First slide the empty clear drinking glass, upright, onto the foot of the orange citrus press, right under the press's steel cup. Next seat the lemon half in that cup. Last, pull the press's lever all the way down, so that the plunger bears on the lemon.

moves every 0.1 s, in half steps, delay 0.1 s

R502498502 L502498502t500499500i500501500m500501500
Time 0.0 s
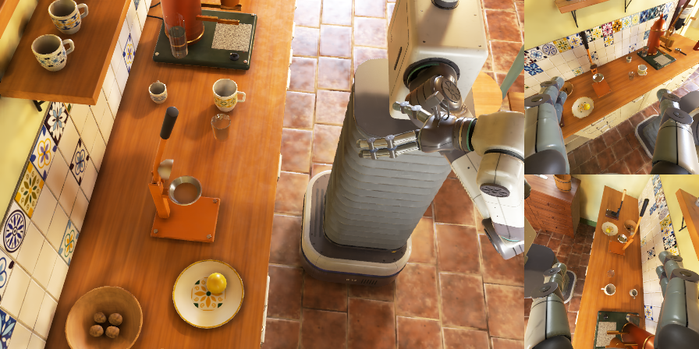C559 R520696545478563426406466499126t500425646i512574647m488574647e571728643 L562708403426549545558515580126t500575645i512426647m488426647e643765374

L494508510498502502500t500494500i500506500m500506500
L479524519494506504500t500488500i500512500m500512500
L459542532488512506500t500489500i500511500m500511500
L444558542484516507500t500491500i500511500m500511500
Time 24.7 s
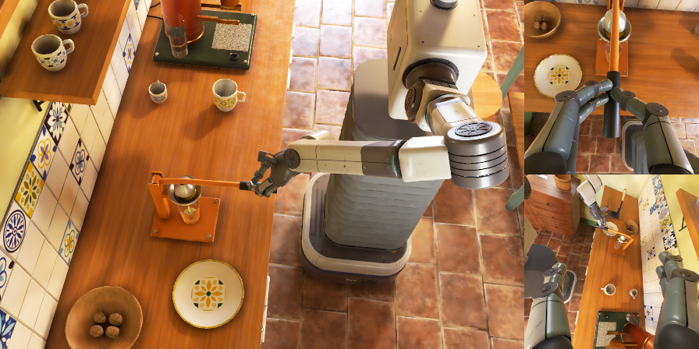C559 R520696544478564426406466499126t500425646i512574647m488574647e571727643 L500798424439579507511500599000t500507643i512493645m488488646e599695379

Lt500506503i500496502m500501500
L502498502i500496502
L504514502
L506534502
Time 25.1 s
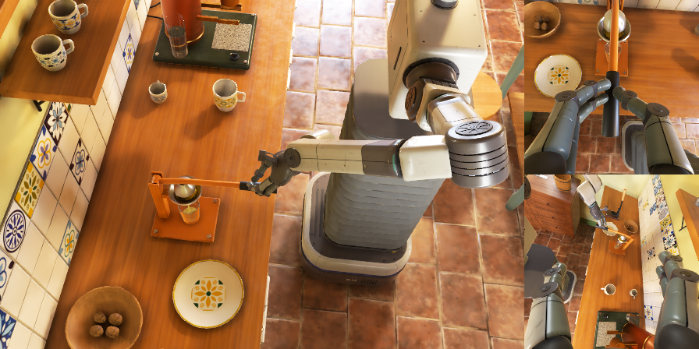C559 R520696545478564426406466499126t500425646i512574647m488574647e571727643 L500798424439579507512500599005t500511645i512490646m488488647e599695379

L506544502m500502500
L504542500m500503499e481540477
L504536500m500504499e483536481
L504528500e487534483
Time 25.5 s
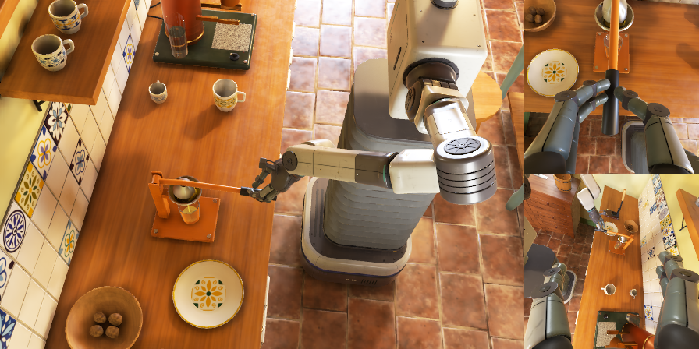C559 R520696545478564426406466499126t500425646i512574647m488574647e571727643 L501808424439579507512500599006t500512646i512490647m488487647e595702375

L504518502m500504499e492524488
Le494514494
Lm500505499
hold
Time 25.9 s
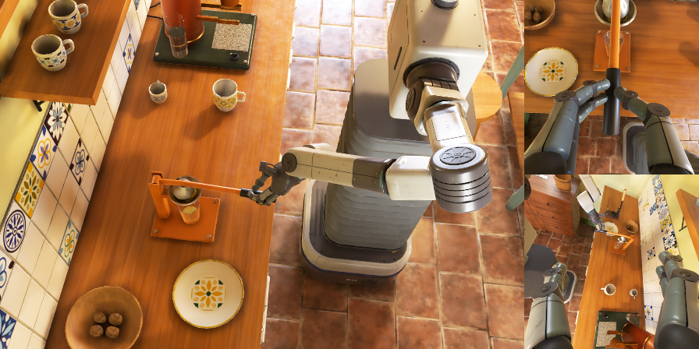C559 R520696545478564426406466499126t500425646i512574647m488574647e571727643 L501810424439579507512500599007t500512646i512490647m488487647e594706373

hold
Lm500507498
hold
L504494502
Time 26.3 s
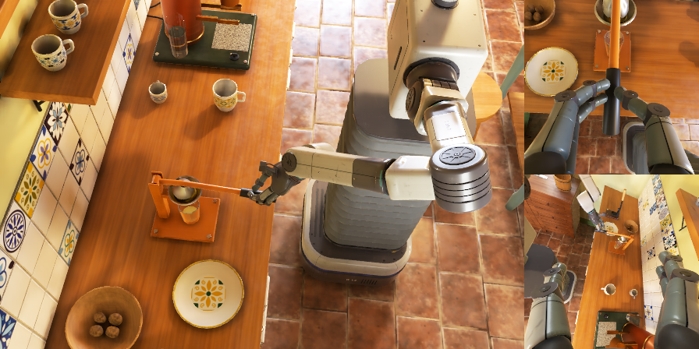C559 R520696545478564426406466499126t500425646i512574647m488574647e571727643 L501810424439579507512500599007t500512646i512490647m488487647e594706373

L502468504m500508498
L498436504e519438537
L492402506500500502500e532416553
L484388507m500506498e542434544
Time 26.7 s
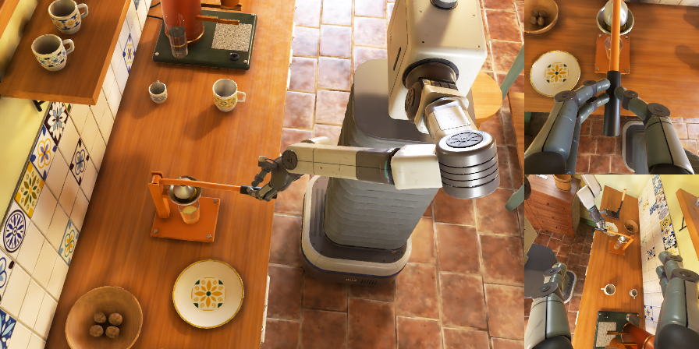C559 R520696544478564426406466499126t500425646i512574647m488574647e571727643 L500802424439579507511500599006t500512646i512489647m488490647e596699377

L474382507502500504500e545468520
L464390507502500506500m500504499
L452392504502500508500m500501499
L444400506502500506500m500498501
